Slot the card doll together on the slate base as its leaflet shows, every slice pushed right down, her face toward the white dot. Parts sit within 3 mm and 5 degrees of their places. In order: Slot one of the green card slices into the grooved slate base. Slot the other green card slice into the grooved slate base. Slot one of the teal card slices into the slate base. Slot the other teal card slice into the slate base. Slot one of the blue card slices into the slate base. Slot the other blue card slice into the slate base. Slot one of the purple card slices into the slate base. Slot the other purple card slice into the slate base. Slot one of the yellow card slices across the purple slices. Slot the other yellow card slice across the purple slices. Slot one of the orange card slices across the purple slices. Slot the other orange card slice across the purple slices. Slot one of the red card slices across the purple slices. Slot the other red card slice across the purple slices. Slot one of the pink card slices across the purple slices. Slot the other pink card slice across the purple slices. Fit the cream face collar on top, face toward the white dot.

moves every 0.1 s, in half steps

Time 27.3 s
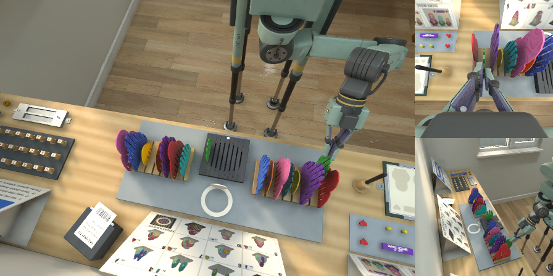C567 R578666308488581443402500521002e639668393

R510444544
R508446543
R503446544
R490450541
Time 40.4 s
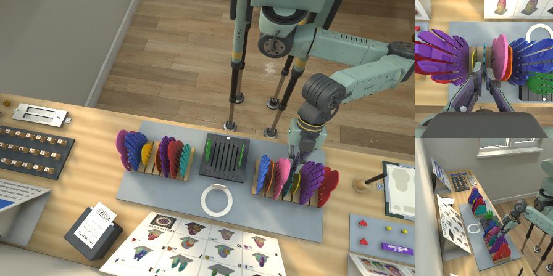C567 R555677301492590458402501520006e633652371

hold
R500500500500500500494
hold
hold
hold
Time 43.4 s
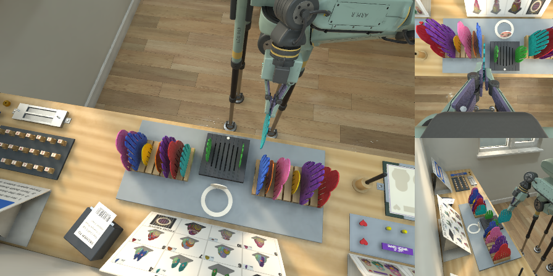C567 R534646332492590458402501520002e625617374

R437510498e458474443
R439518487e456494424
R444522481e456504424
R451532476e458520424
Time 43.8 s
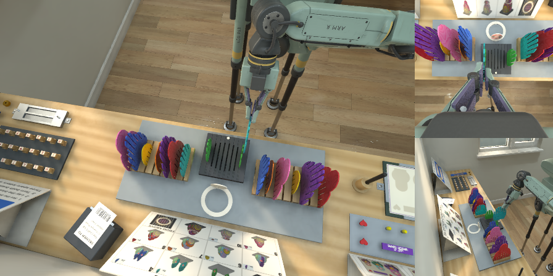C567 R522650329492590458402501520002e616614360

R460540477e466522438
R472552477e481522459
R482558479
R490560482
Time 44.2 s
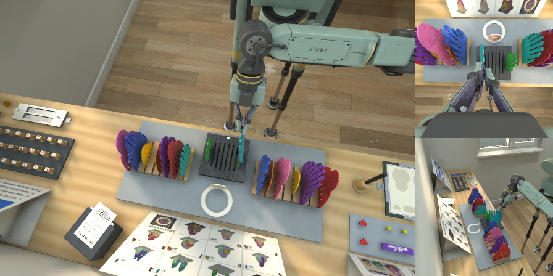C567 R517660324493590457402502520003e611617350

R494560487
R495552490
R495538492
R496520495
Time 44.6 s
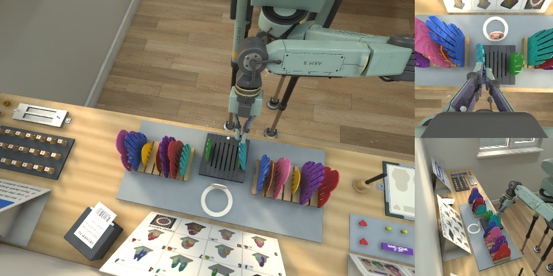C567 R517669323493590457402502519004e611620348

R496508500
hold
hold
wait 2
R501502498
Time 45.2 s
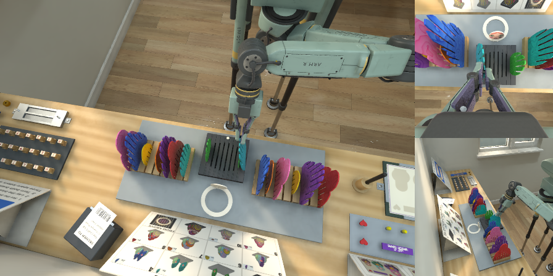C567 R517670322493590457402502520004e611620348

R507502497
R512502496
R515500495
R520500494
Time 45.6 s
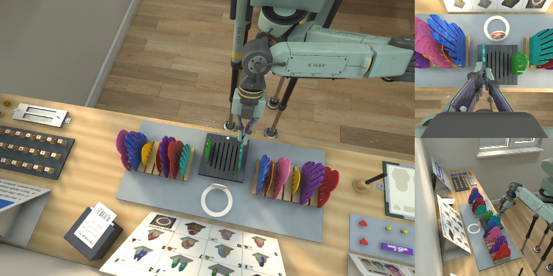C567 R518670322492590458402501520003e614623350

R522498495
R519498496
R514500497
hold
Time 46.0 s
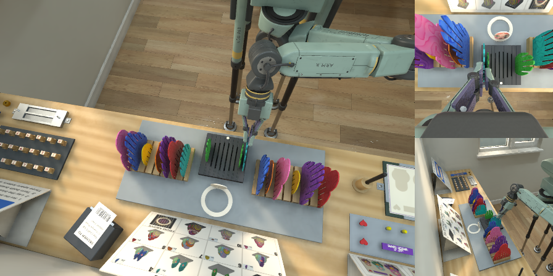C567 R522670321491590458402500521002e617625353

hold
hold
hold
hold
R500486500
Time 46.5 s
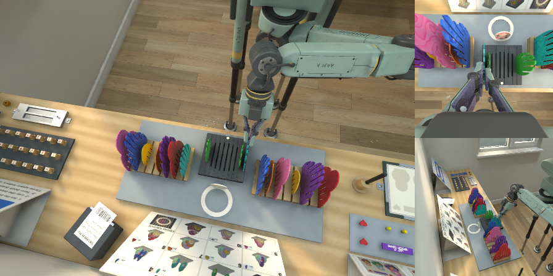C567 R523670321492590458402501520002e618625353

R500472500
R502458501
R502450501
R501444498
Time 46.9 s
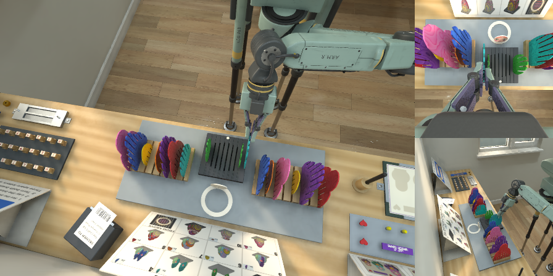C567 R523662321492590458402501520002e617623354

R499442497499500502500
R501444498
R502446501
R500446500502500501500
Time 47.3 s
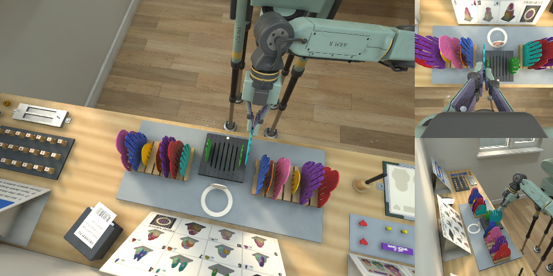C567 R523649321491590457402500521002e616619355

R496446500
R485458502
R471474505
R462498507
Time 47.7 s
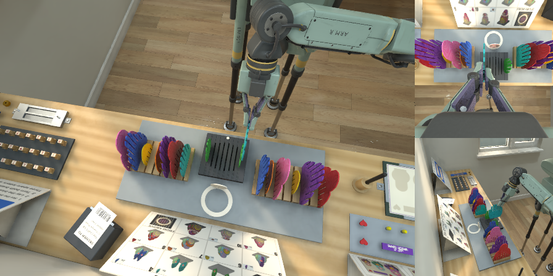C567 R520642321490590458402499521002e612614354

R467520507
R480540506
R492550502
R500556500e507534481
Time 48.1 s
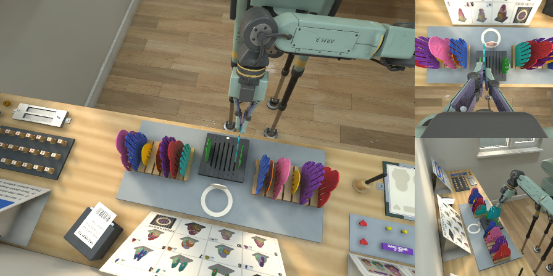C567 R516650322491590458402499520002e609613352

R500556500e505548470
R500556500e503546473
R500554500
R500554500
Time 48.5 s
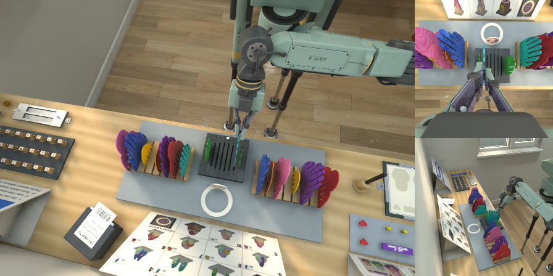C567 R516662322491590458402499520002e610622347

R500554500
R500544500
R502530501
R502512501
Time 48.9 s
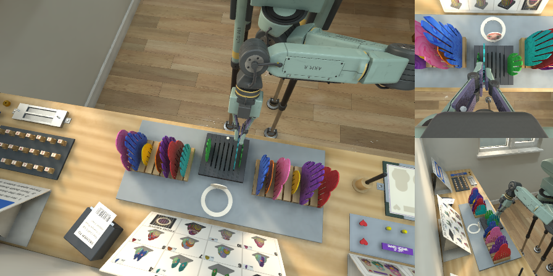C567 R516670322490590458402499520002e611625346

hold
R500500500
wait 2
R500502500
R500504500497500501500
R500506500
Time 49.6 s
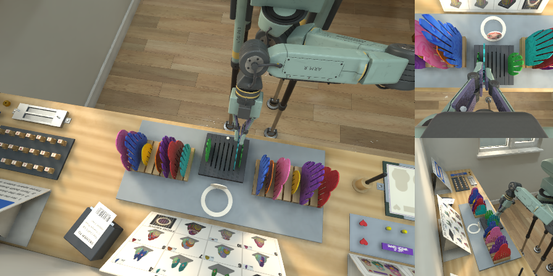C567 R516670322490590457402499520002e611625346

R500506500497500501500
hold
R500502500
hold
hold
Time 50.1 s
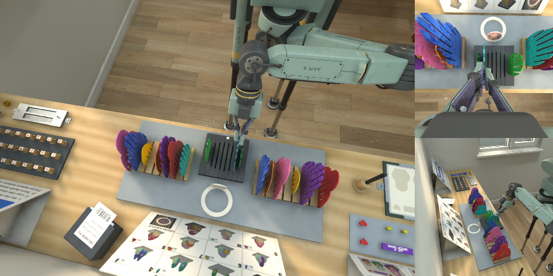C567 R516671322490589456402499521002e612626346

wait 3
R502502501
R502504501
R500504500499500502500
R500506500
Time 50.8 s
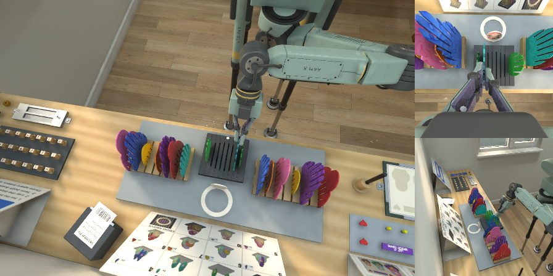C567 R516672322490589456402499521002e612626346

R500506500
R500506500
R500506500
R500508500
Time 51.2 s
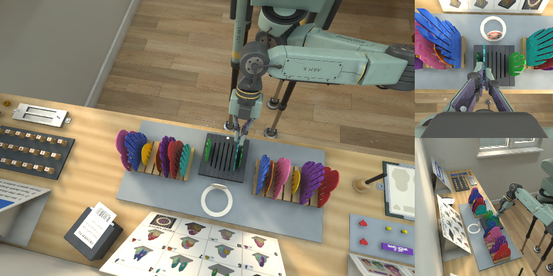C567 R516673322489589455402499520002e612627346

R500510500
R498512499
R499500497
hold
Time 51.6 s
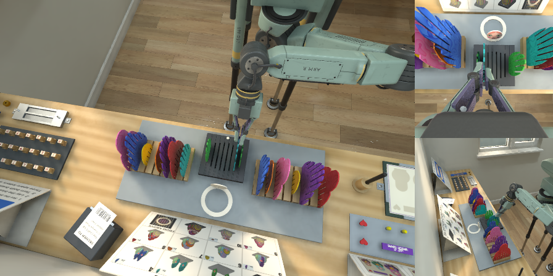C567 R516673322490589456402499520002e612627346

hold
hold
R500500500497500501500
R500500500
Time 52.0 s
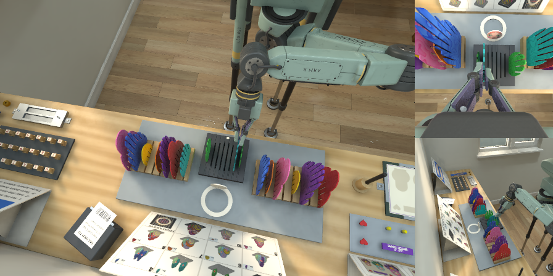C567 R516673322490589456402499521002e612627346

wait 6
R500500500
R499502502
R499504502
R500506500
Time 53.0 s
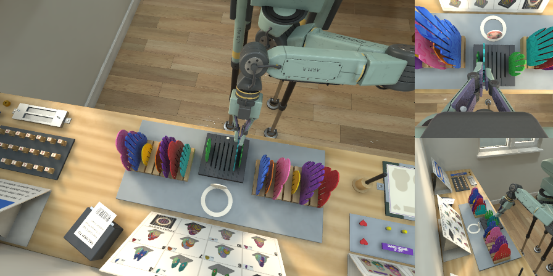C567 R516673323490589455402499520002e612627346

R500508500
R500508500
R500506500
R500506500501500498500
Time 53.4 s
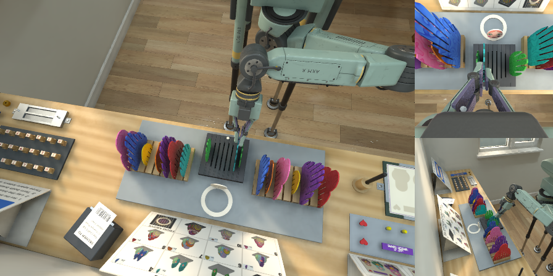C567 R516675323489589455402499521002e612627346

R500506500
R500508500
hold
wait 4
R500506500500500500514
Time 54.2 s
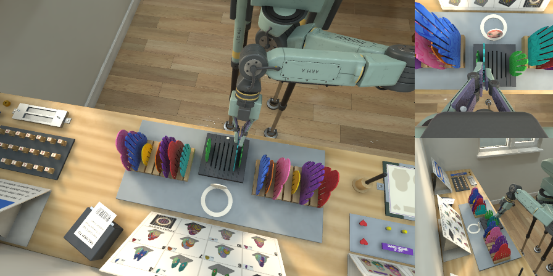C567 R516675323490589455402499520002e612627346

R500504500500500500504
hold
R501496498
R500484500
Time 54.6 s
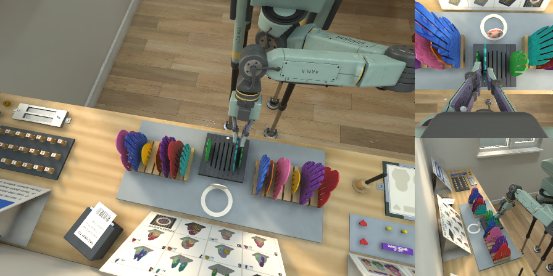C567 R516675322490589455402499520010e612627346

R500472500
R496458500
R488450497503500499500
R474460493511500498500
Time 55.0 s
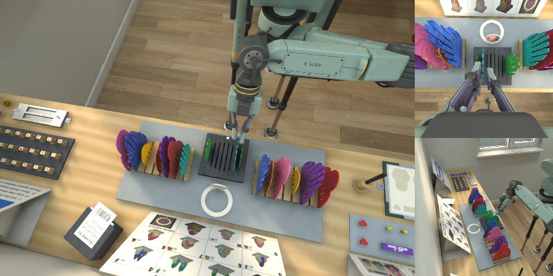C567 R514666322490590457402499520010e611624346

R460478489519500496500
R449490487522500495500
R445494486522500495500
R442494487522500495500
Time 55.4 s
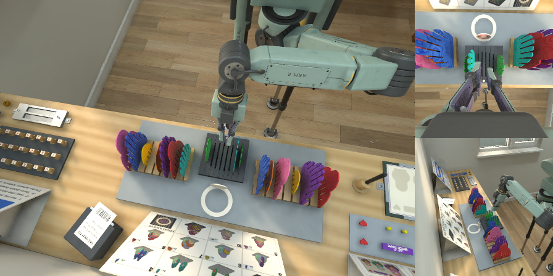C567 R505664320493595470402499520010e599619338

R443496485522500495500
R443496485522500495500
R441496484524500496500
R445496486525500494500
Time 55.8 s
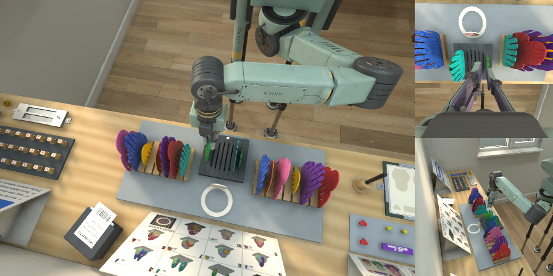C567 R493663317497599486402499520010e584618331

R445498486525500494500
R442502487517502496500
R444506488508500498500
R444510488503500499500
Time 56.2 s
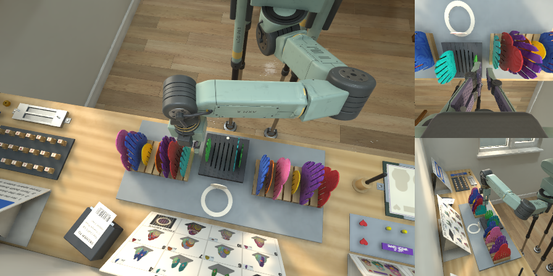C567 R480663314500600500402500520010e570619325

R446514487
R457514489
R469510492
R483504496
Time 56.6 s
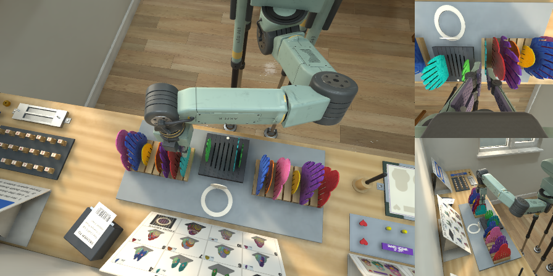C567 R472666312500600500402500520010e561620323

R494502498
hold
hold
hold
R499508502
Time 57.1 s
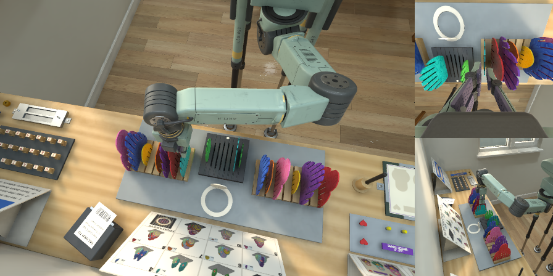C567 R472666312500600499402500520010e560620323

R497516501
R497524501
R497528501
R499532502
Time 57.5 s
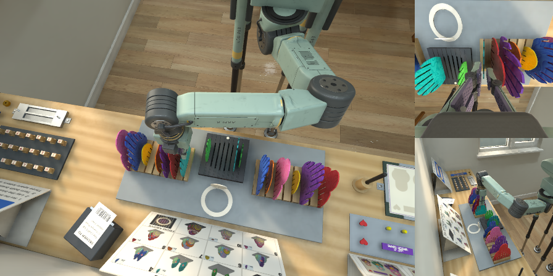C567 R471670312500600499402500520010e560622322

R500532500
R498526499
R498516499
hold
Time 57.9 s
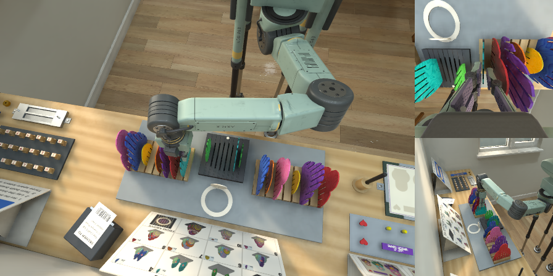C567 R471676312500600499402500520010e561625321

R500502500
hold
hold
R500500500500500500490
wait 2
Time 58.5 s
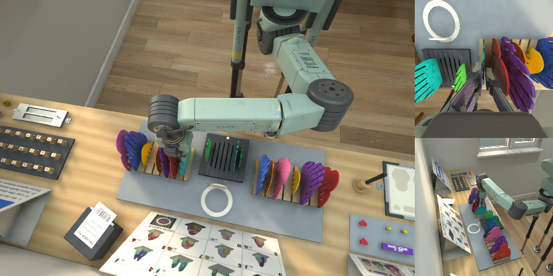C567 R471676312500600499402500520003e561625321

hold
hold
hold
hold
hold
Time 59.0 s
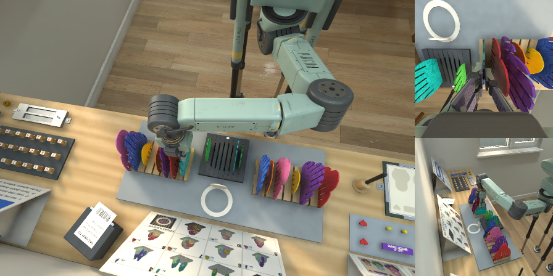C567 R471676312500600499402500520002e561625321

R500486500
R502470501
R500450500
R500440500
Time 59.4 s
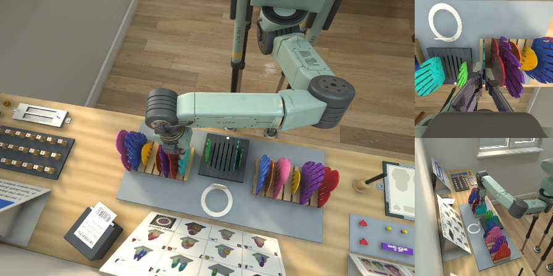C567 R471670312500600499402500520002e560622322

R502434501
R505436503
R507436504
R508434505
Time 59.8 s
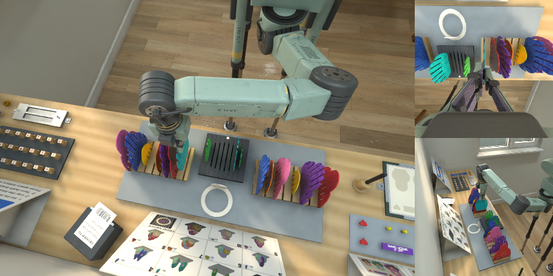C567 R472655312500600499402500520002e560617324

R508432505
R512438508
R522446510
R539458513e531478518
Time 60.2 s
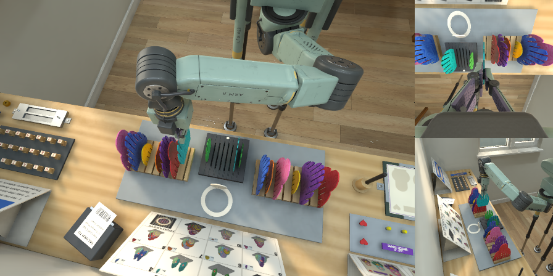C567 R476643314499600499402500520002e560611327

R554474515e549486517
R563486516e557494515
R563496516e559502511
R560502517503500499500
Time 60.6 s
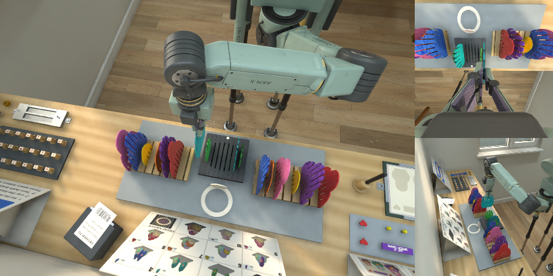C567 R488640318499600499402500520002e571610330

R550520515
R534540510
R516556505
R506564502
